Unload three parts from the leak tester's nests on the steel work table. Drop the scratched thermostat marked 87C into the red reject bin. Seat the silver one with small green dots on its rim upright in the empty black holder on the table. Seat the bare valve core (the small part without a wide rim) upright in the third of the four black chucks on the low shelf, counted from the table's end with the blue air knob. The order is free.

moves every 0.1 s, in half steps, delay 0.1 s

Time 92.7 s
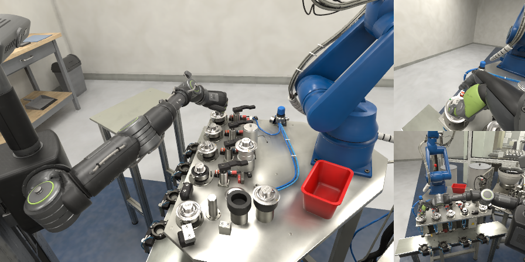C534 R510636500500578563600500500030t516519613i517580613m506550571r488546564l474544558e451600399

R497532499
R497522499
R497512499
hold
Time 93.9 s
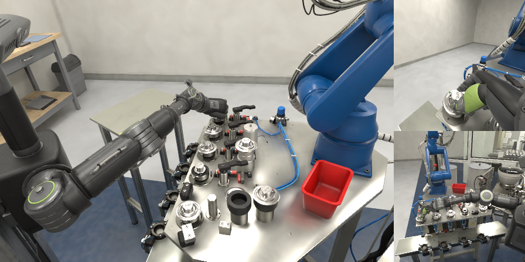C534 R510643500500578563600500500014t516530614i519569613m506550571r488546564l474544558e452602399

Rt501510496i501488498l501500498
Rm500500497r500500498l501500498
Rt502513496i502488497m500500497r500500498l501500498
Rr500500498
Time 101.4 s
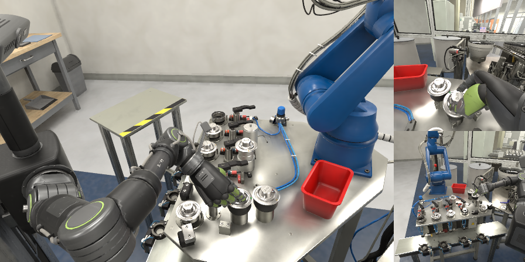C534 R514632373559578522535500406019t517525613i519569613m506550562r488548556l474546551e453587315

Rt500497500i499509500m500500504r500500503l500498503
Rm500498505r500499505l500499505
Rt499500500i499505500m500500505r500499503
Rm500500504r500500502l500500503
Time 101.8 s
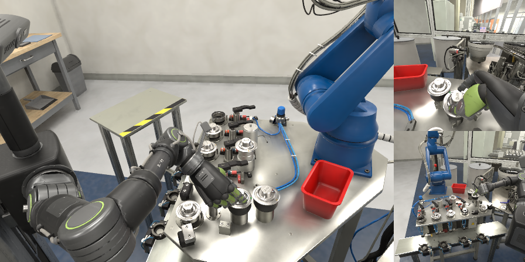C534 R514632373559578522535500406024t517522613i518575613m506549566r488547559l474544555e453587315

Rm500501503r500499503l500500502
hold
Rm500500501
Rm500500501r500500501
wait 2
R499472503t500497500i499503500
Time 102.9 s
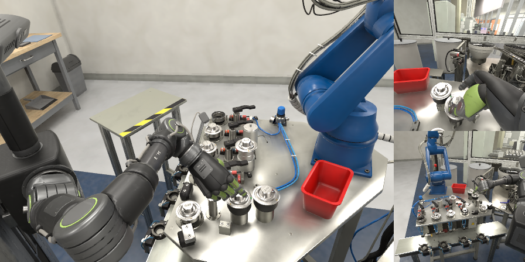C534 R511623377555580523540499408029t516519613i517580613m506550571r488546563l474544558e452581319

R453496586488468515500e509468543
R453506583489466517500e510472545
R453508583489464517500e509472547
R452510584489466517500e509474552
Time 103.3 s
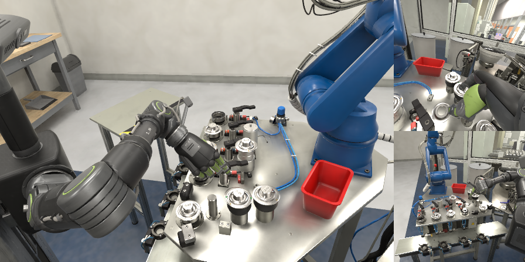C534 R502622392543586527557497418030t516519613i517581613m506550571r488546563l474544558e453576326

R451514587489466517500e509478556
R455526582490470516500e510484558
R459538573491474514500e512492557
R471546549495484507500e513500543
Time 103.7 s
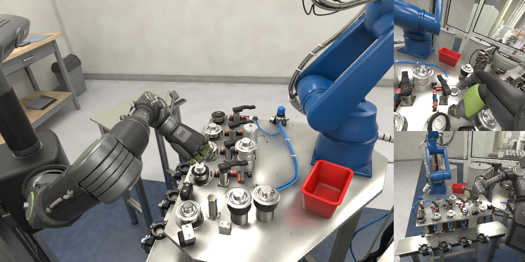C534 R492626409526593527574499433030t516519613i517581613m506550571r488546563l474544558e455571338

R483544524497492504500
R493530508501498502500
hold
R498502501
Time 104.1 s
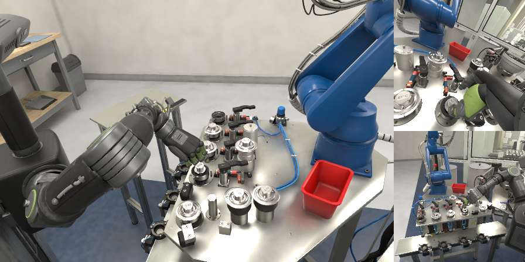C534 R488634416520594526579500438030t516519613i517581613m506550571r488546563l474544558e457571345

hold
hold
hold
R499516498
R499534498
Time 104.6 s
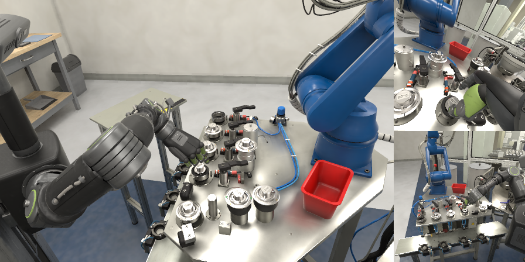C534 R488635416520594527579500438030t516519613i517581613m506550571r488546563l474544558e457571345

R500540500
R499534503
R498522501
R497512499
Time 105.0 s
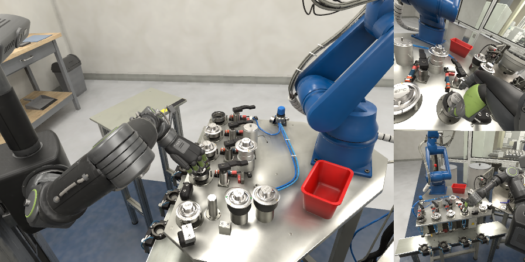C534 R489642416520594527579500438030t516519613i517581613m506550571r488546563l474544558e459573346

hold
R498502501
hold
Rt500506500i500495500
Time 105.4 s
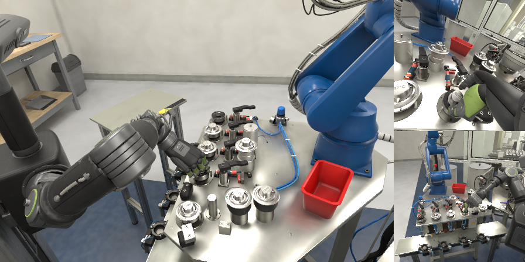C534 R489644415520594527579500438030t516519613i517581613m506550571r488546563l474544558e459573347

Rt500512500i501489500
Rt500512500i501489500
Rt500511500i501492500
Rt501505500i501495500
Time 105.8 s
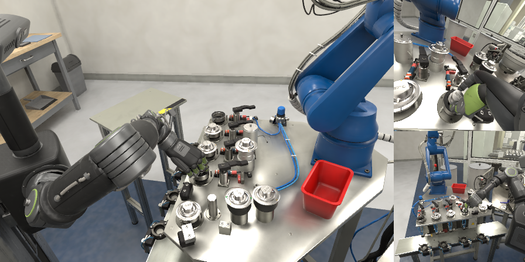C534 R489644416520594527579500438017t516528614i518572613m506550571r488546563l474544558e459573347

Rt501504498i500498500m500500499
Rt502509496i501493499m500500497r500500498l500500498
Rt501514495i501489498
Rt501513496m500500497r500500498
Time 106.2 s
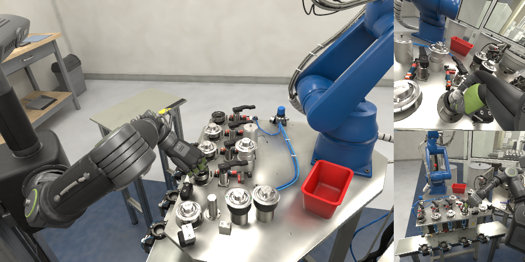C534 R489644416520594527579500438015t516530613i518571613m506550569r488546563l474544557e459573347

Rt502514496i502487498m500500497r500500498l501500498
Rr500500498
Rm500500497r500500498l500500498
Rr500500498l500500498
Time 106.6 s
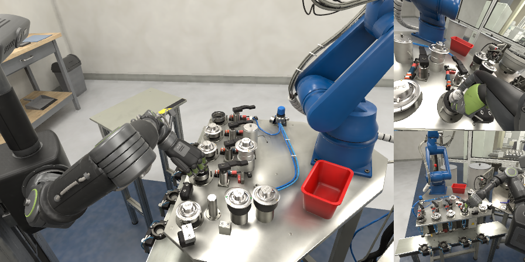C534 R489644416520594527579500438014t516530613i518570613m506550566r488546560l475544554e459573347

R498494501
R498478501i501488498m500500498r500500498l500500498
R496456502500498500500e492494489
R484436508500496500500e487488489
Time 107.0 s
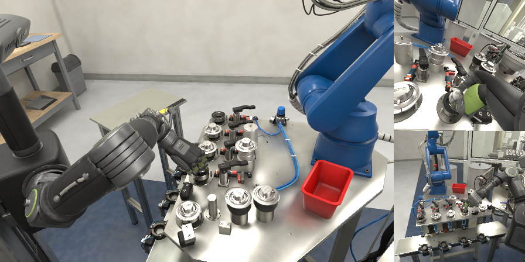C534 R489641416520594527579500438014t516530613i518570613m506550563r488546558l474544552e458573346

R468426517499494498500m500500498r500501498l500501499e484482495
R441446533499490498500
R417478548498486501500
R404506555498482501500
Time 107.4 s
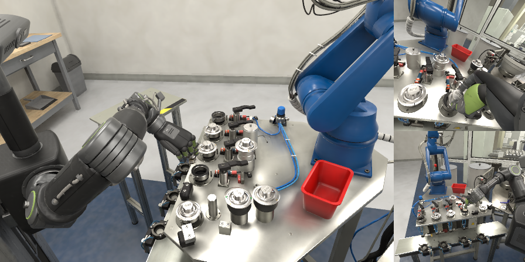C534 R480629420519594527582500443014t516530613i518570613m507550561r488547556l474545551e455569346

R406524554500482500500e490488559
R422552545500480500500e499500559
R442580535500480500500e507512560
R466600525501478502500e511522555
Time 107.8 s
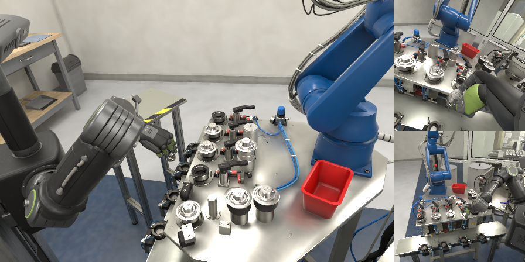C534 R463637430516594529589499454014t516530613i518570613m507550561r488547556l474545551e453566358

R483608516501480502500e516528548
R496610509501482502500e519534544
R498610505500482500500e518540547
R499604503500484500500e515542546
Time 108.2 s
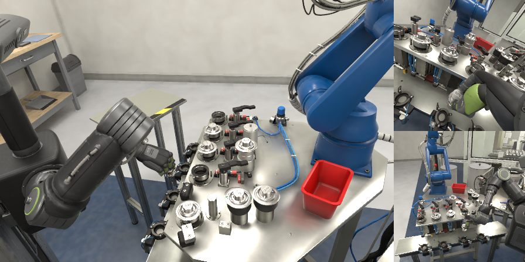C534 R460659433511594531594500467014t516530613i518570613m507550561r488547556l474545551e456572369

R501596502500488500500e514546544
R501576502e520552530
R500558500e527560513
R499534498e522542502
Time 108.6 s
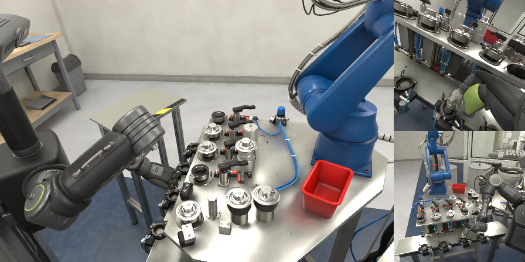C534 R460677434509595531596499473014t516530613i518570613m507550561r488547556l474545551e459581378

hold
R500500500
hold
hold
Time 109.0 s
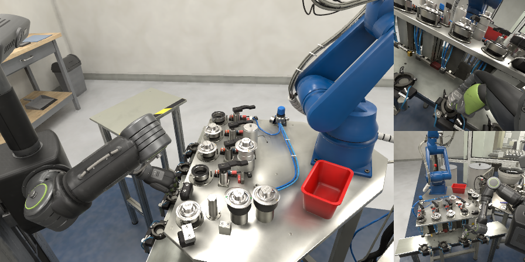C534 R460680434509594531596499473014t516530613i518570613m507550561r488547556l474545551e462587378

hold
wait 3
R497502499
R496506500e506514499
R496508500e510518497
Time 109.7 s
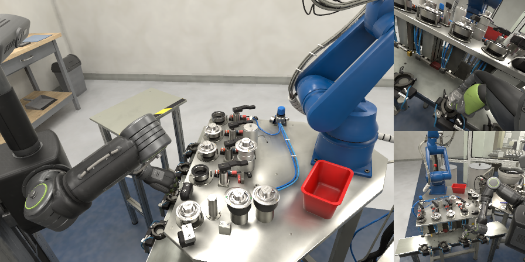C534 R460680433509594531596499473014t516530613i518570613m507550561r488547556l474545551e462587378

R498508501e508518498
R498510501e506514499
R498510501e504516500
R498510501e504514500
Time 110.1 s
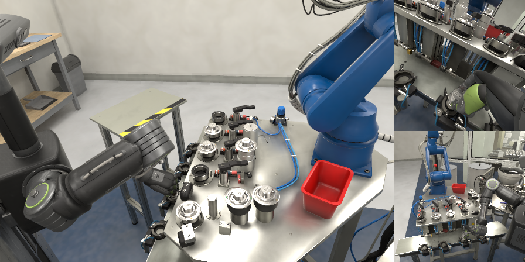C534 R459683434509595531596499473014t516530613i518570613m507550561r488547556l474545551e464591378

R498510501t504514496r500501499e506514499
R497510499e506514499
R497510499e504512500
R500510500e503512501
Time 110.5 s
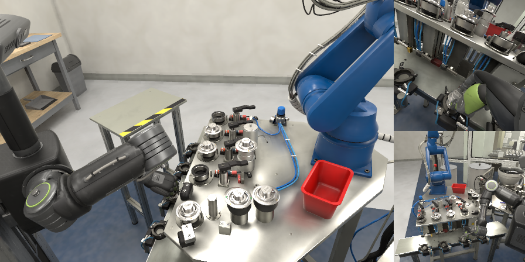C534 R459685434509594531596500473014t517530613i518570613m507550561r488548555l474545551e464593378

R500510500e503510501
R500508500e503510501
hold
hold
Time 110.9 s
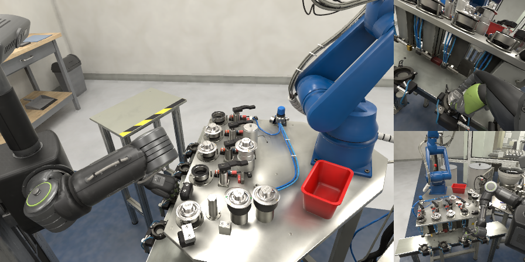C534 R460687434509594531596499473014t517530613i518570613m507550561r488548555l474545551e465596378

Rt501514496
hold
Rt501510498i501491499
Rt501503499i500497500
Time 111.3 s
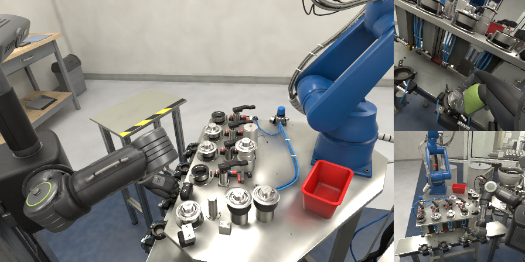C534 R460687434509594531596499473014t516530613i518570613m507550561r488548555l474545551e465596378

Rt501499500i500501500
Rt501499500
Rt501499500i500502500
Rt500499499i499503500
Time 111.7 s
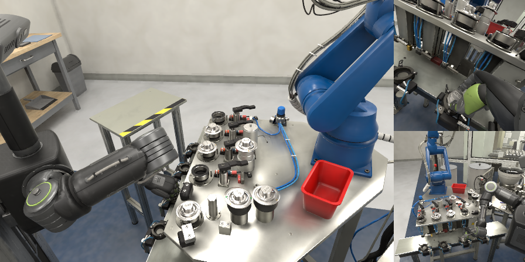C534 R460687434509594531596499473017t517527614i518570613m507550561r488548555l474545551e465596378

Rt500495499i499508500m500500502r500500501l500500501
Rt500494500i499510500l500498502
Rt499496500i499507500m500500504r500499505l500499504
Ri499503500m500498505r500497505
